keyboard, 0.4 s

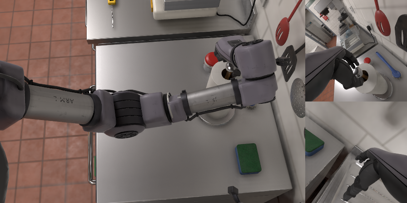R 299 999 92, 0 100 0, 100 0 8, 96, tips 15 -12 123, 26 105 124, 5 106 125, -16 106 122, -40 102 103. L 219 779 483, 1 100 -1, 12 -1 -99, 38, tips 15 -20 124, 23 -73 125, 5 -72 125, -11 -40 66, -27 -38 59. Camera 1983, -1 90 43, 100 1 0

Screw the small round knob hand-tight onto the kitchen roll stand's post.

L> a1 q6 x12 thumb 0 -4 0 index -1 6 0 middle 0 7 0
